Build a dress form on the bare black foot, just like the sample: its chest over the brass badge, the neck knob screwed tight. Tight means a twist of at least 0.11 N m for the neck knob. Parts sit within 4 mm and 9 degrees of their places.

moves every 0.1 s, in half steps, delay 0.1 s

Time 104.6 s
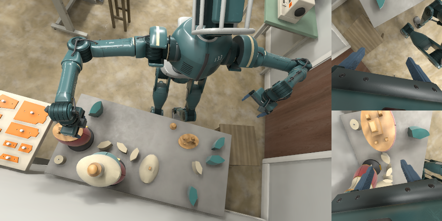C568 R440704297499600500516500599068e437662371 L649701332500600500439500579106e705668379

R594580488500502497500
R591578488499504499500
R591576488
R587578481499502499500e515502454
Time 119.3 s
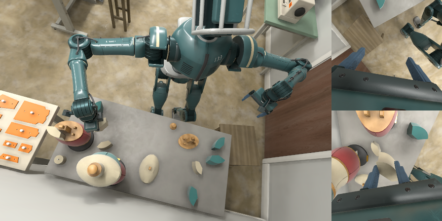C568 R447706306501600499486501599039e436665380 L649701332500600500439500579106e705668378

R389450540501518501500
R385460533501520501500
R380468524501520501500
R380478513501518501500
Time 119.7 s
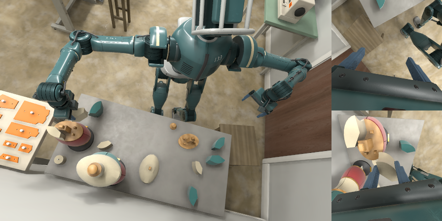C568 R425697313501600499499501600039e436666384 L649701332500600500439500579106e705668378

R391490501501516501500
R416502490501514501500
R442514480500510503500
R473526470500506503500e506488471
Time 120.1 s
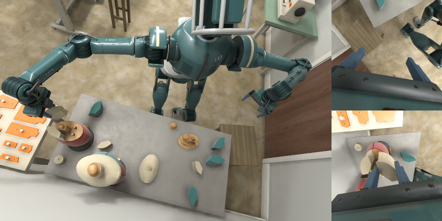C568 R405696313502600500510500599039e436664378 L649701332500600500439501579106e705668378

R499534466499504501500e504492478
R509530471e504494486
R511520479
R508508491500500500500
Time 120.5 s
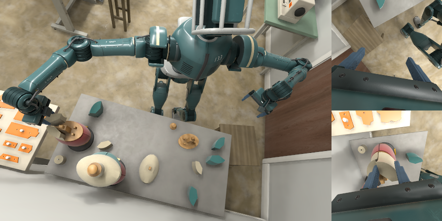C568 R404702306501600500513500599039e437662373 L649701332500600500439500579106e705667379

hold
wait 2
R502504496
R503508495
R503510497
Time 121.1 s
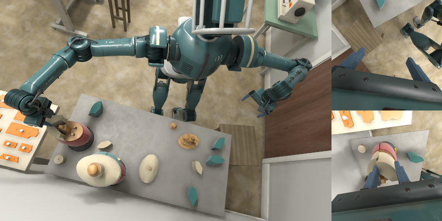C568 R405703306501600500513500599039e437662372 L649701332500600500439501579106e705667379

R501510499
R500512500
R500512500
R501512501
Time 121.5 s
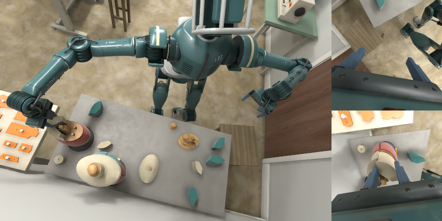C568 R405705305501600500513500599039e437662372 L649701332500600500439500579106e705667379

R501510501
R501506501
R500502500500502500515
hold
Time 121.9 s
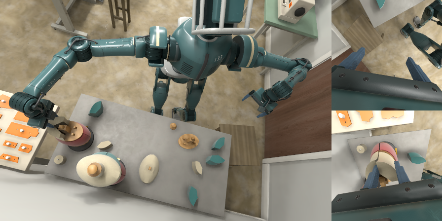C568 R405708305501600500513500599040e437663373 L649701332500600500439500579106e705667379

R501500499
hold
hold
hold
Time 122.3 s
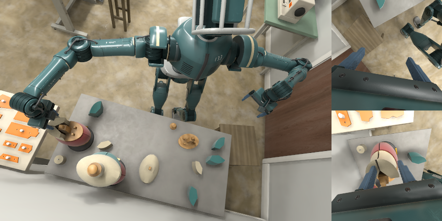C568 R406708305501600500514500599054e437663373 L649701332500600500439500579106e705667379

R500488500
R503474497500498500514
R513466494500496500500
R526468487500492500500
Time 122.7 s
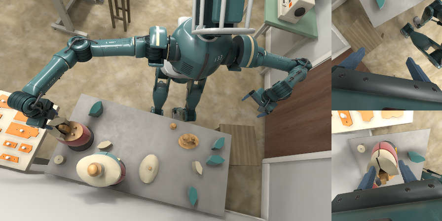C568 R406704305501600500513500599063e437662373 L649701332500600500439500579106e705667379

R551478476500486500500
R577490466500480500500
R600506465500474500500
R612520470500470500500
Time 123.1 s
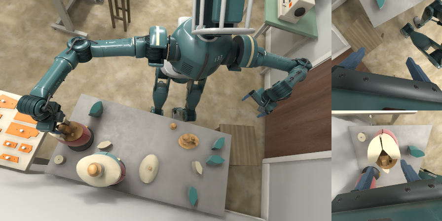C568 R419700299500600500501500600068e437661371 L649701332500600500439500579106e705667379

R618530476500470500500
R619532477500470500500
R617532478501468499500
R619532480500468497500e510490467
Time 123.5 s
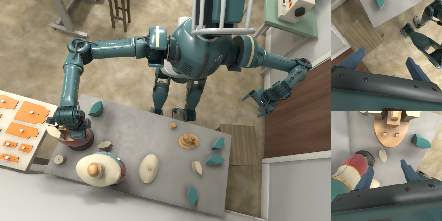C568 R445706294499600500478500597068e438662369 L649701332500600500439501579106e705667379

R619534480499470499500
R616532480499470499500
R616534477501470499500
R616532474500470500500
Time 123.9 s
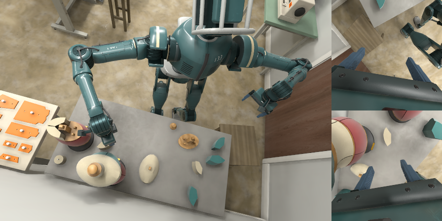C568 R474714289500600500453500588068e442660357 L649701332500600500439501579106e705668379

R618532470500470500500
R618532470499470499500
R614532471499470499500e548494428
R612530472499470499500e555496427
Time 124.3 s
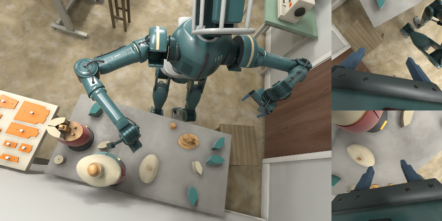C568 R496721284500600500436500577068e448661345 L649701332500600500439501579106e705668379

R612530470500470500500
R614534468501470499500
R614536468500470500500
R614536471499470499500
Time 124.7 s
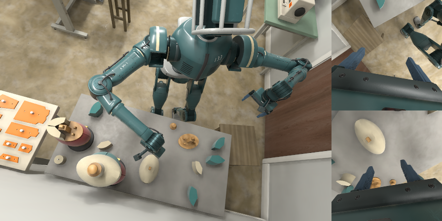C568 R521728277500600501421499561068e463661328 L649701332500600500439501579106e705668378

R614538471499470499500
R612538472499470499500
R612536472499472499500
R606532475499474499500
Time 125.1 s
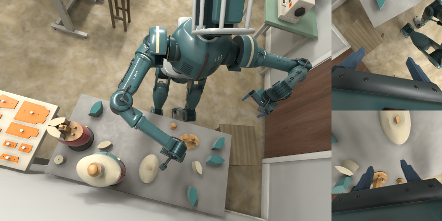C568 R546736272500600501409500541068e483667316 L649701332500600500439501579106e705668378

R590526478499476501500
R568520483499482501500
R545514487499488499500
R527508492499492499500
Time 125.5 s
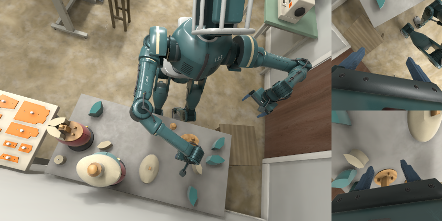C568 R564741268500600501404499526068e503671311 L649701332500600500439501579106e705668378

R513504496
R504500499
hold
hold
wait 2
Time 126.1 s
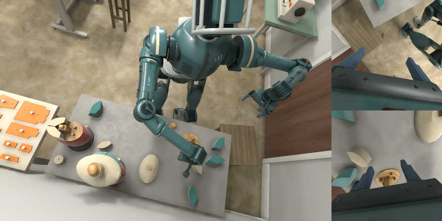C568 R567742267500600500403500524068e507672310 L649701332500600500439500579106e705668379

B502504500
B507512500
B511520501
B515526501
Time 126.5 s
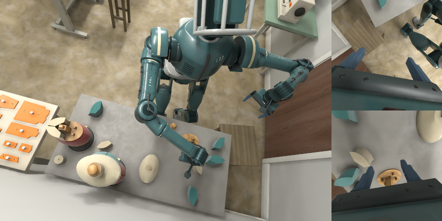C568 R570742265500600500403500524068e509672309 L652701331501600499439501579106e707668377

B517530501
B517531500
B516529501
B514525501
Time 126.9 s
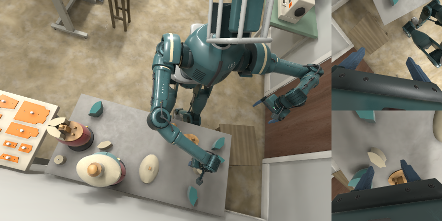C568 R583742258500600500403500524068e521672302 L665701324500600500439500579106e719668371

B510518500
B505510500
hold
hold
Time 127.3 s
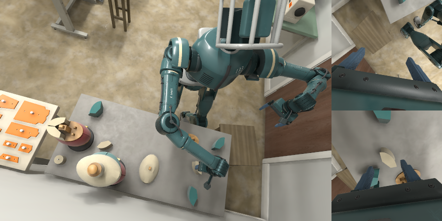C568 R591742255500600500403500524068e530672298 L673701320500600500438500579106e728668367

hold
hold
hold
hold
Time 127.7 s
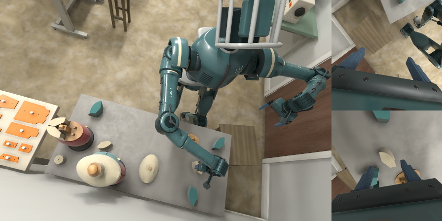C568 R590742255500600500403500524068e530672298 L672701321500600500438500579106e728668367

R500514500
R501532499
R501550499
R501562499
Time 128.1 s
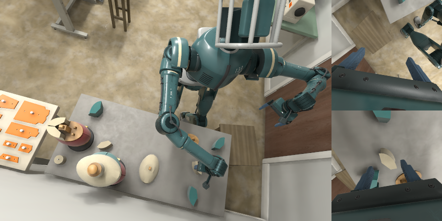C568 R590748255500600500403500524068e531676298 L672701321500600500438500579106e728668367

R501566499
R499564499
R500556500
R500546503
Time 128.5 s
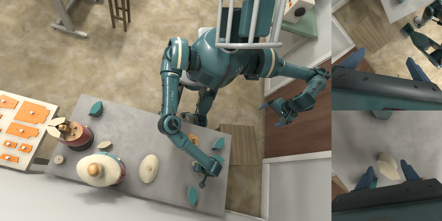C568 R591761254500600500403500524068e534682299 L672701321500600500438501579106e728668367

R499532501
R500520500
R500510500
hold
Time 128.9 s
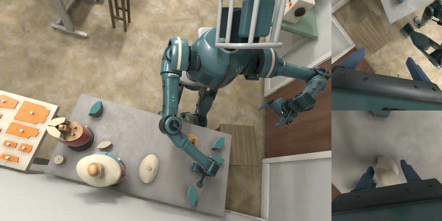C568 R590767255500600500403500524068e536686300 L672701321500600500439501579106e728668367

R500500500
R500500500500500500460
R500500500500500500460
R500500500500500500461
hold
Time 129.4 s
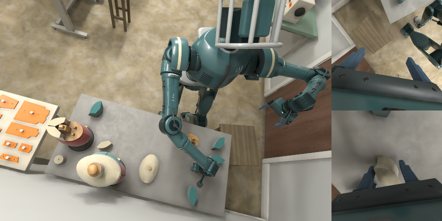C568 R590767255500600500403500524052e536686300 L672701321500600500438500579106e728668367

hold
hold
hold
hold
R500486500
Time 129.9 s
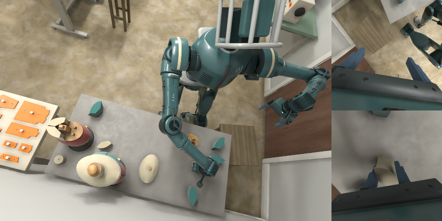C568 R590767255500600500403500524039e536686300 L672701321500600500438500579106e728668367

R499470501500502500500
R490456504500510500500
R477450507500522500500
R458440513500540500500
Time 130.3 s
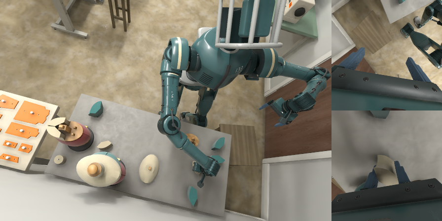C568 R590762255500600500404500527039e533683299 L672701321500600500438500579106e728668367

R441436521501558499500
R428440524501570499500
R420450528501576501500
R418456531501578501500
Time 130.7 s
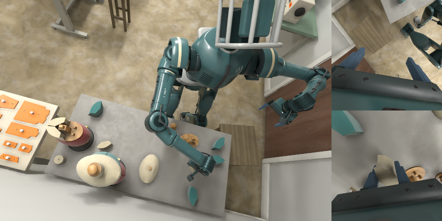C568 R575747260500600499427501568039e512673302 L672701321500600500439500579106e728668367

R415458533503576500500
R412460533501578499500
R413462532500578500500e420472545
R415462531501578501500
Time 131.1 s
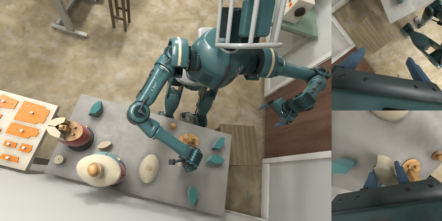C568 R559739266501600500469501595039e498669308 L672701321500600500438500579106e728668367

R413460529503576500500
R412460528500576500500
R413462529501578501500
R415464531501578501500
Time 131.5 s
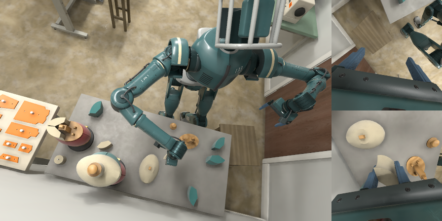C568 R539730272500600499527501596039e482664320 L672701321500600500438500579106e728668367

R418464531500576500500
R416464532500576500500e455490567
R415464533503576500500e458486573
R415462533501578501500
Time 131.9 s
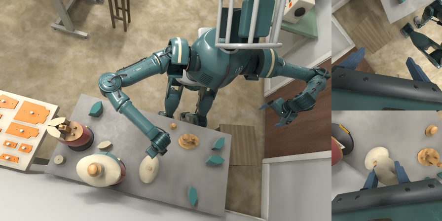C568 R518721280500600500580500559039e468661339 L672701320500600500439500579106e728667367

R415462533501576501500
R413462532500576500500
R412466528500578500500
R410472522501578501500
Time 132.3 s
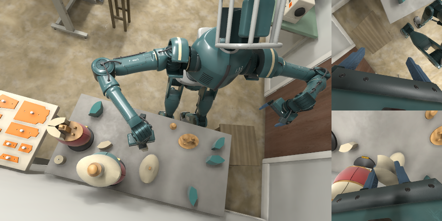C568 R499713287500600500600500505039e462662354 L672701321500600500438500579106e728668367

R407476516501576501500
R403480509500576500500
R399484501500576500500
R397490498501576501500
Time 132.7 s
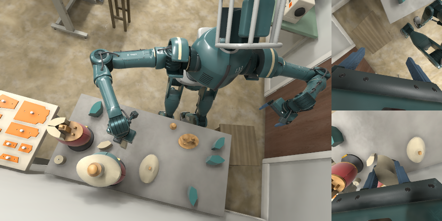C568 R482708290500600500589500455039e460664361 L672701321500600500438500579106e728668367

R396492494501576501500
R394492490500576503500
R393492485500576503500
R395496487499574501500
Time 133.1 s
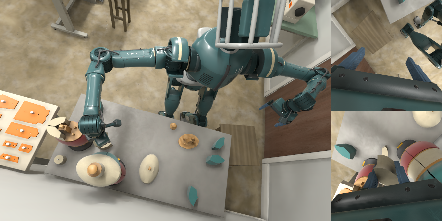C568 R456706288500600500543500410039e460664361 L672701321500600500439500579106e728668367

R399498491499570501500
R411502502500558503500e507488478
R426506510500544503500
R445510517499526501500
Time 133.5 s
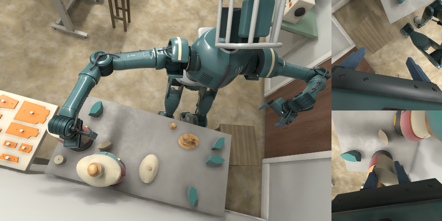C568 R438706287501600500500500400039e461662357 L672701321500600500438501579106e728668367

R461516522501514501500
R475516520
R486514515
R495508510
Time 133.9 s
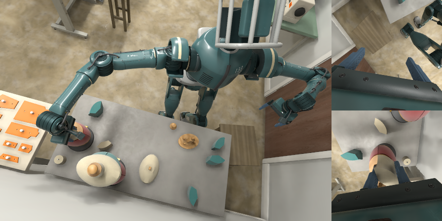C568 R428709292500600501486501401039e461663358 L672701321500600500438500579106e728668367

hold
hold
hold
R499500499
R496502501
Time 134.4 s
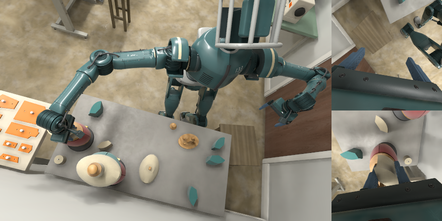C568 R427710293500600501487501401039e460663359 L672701321500600500438500579106e728668367

R496506504
R497508503
R499508501
R500510500
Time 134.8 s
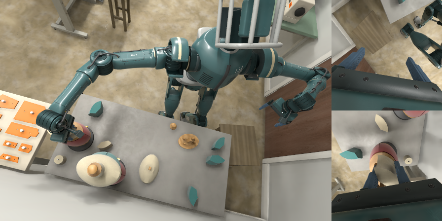C568 R427711293500600501487501401039e460663359 L672701321500600500438500579106e728668367

R500510500
R499508499
R499508499
R500510500
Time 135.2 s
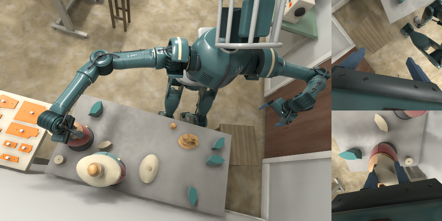C568 R427713293500600501487501401039e460664359 L672701321500600500439500579106e728668367

R500510500
R500510500
R500510500
R500510500
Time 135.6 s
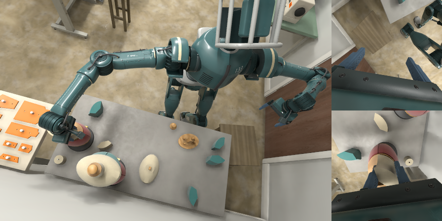C568 R427716293500600501487501401039e460664359 L672701321500600500438500579106e728668367

hold
R500502500
R500502500499502499515
hold
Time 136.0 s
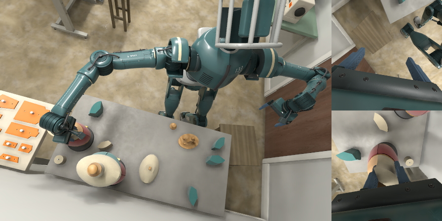C568 R427717293500600500486500401040e460664359 L672701321500600500438500579106e728668367

R500500500500500500500
hold
hold
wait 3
R500484500
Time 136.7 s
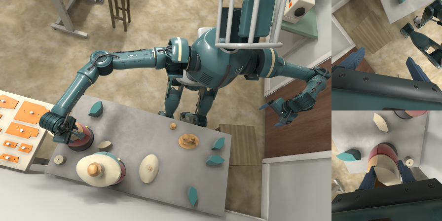C568 R427717293500600500486500401054e460664359 L672701321500600500438500579106e728668367

R501468501
R500446500
R500430500500498500514
R510432502500494500500
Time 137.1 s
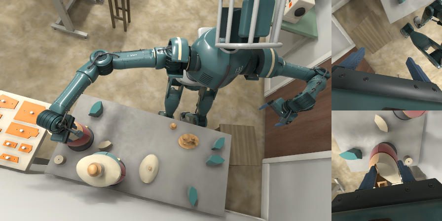C568 R427710293500600500486500401054e460663359 L672701321500600500438500579106e728668367

R519448507500486500500
R533480510500476500500
R548514508500464500500
R560550508500452500500
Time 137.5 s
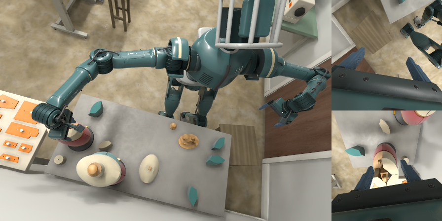C568 R432700294500600500500500400068e460663363 L672701321500600500438500579106e728668367

R569576505500444500500
R570594497501438499500
R563602489501438499500
R555608483500440500500
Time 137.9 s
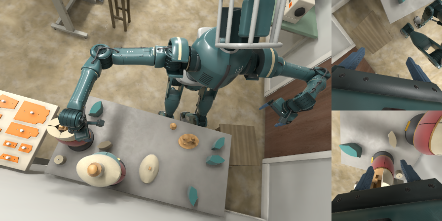C568 R445714295500600500537500407068e459666368 L672701321500600500438500579106e728668367

R545608478499444499500
R530606473499454499500
R513602470499464499500
R497588473500478500500e509506449
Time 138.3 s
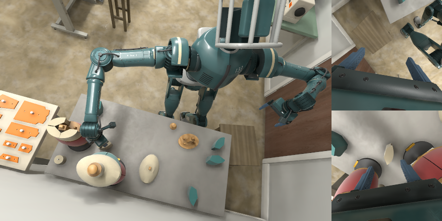C568 R454737291500600500571500429068e460667363 L672701321500600500439501579106e728668367

R488570478500490500500e510506457
R487548488e506502468
R490528495e505504488
R496510498
